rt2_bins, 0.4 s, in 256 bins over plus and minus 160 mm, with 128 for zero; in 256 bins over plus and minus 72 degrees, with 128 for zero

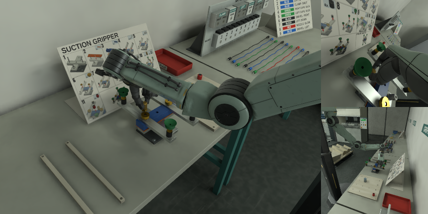R 360 -573 82, -12 6 -99, -79 -61 6, 6, tips 20 38 148, 21 72 150, 8 54 75, -14 52 67. Base. Camera 611 143 669, -32 -71 -62, -93 36 6

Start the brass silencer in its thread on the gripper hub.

0 128 128 128 128 128 129 237 125 117 131 127 138 131 128 128 128 128 128 128 128 128 128
